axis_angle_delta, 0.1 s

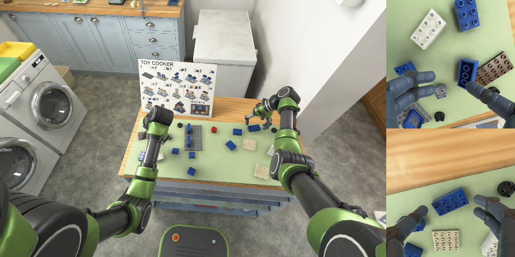R 685 -282 56, 0 0 -100, -12 -99 0, 74, tips 0 -46 145, 12 45 146, -12 45 147. L 543 226 75, 0 0 -100, 49 87 0, 44, tips 0 31 129, 12 -30 130, -12 -30 131. Base. Camera 106 6 829, 56 5 -83, 9 -100 0

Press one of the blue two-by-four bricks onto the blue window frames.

right position: -0.1 0.0 0.1; rotation: 0.00 0.01 1.00 11.0; gripper: 7.5; thumb: 0.0 0.0 0.0; index: 0.0 0.0 0.0; middle: 0.0 0.0 0.0
left position: 0.0 0.0 0.0; gripper: 4.4; thumb: 0.0 0.0 0.0; index: 0.0 0.0 0.0; middle: 0.0 0.0 0.0
base: 0.0 0.0 0.0
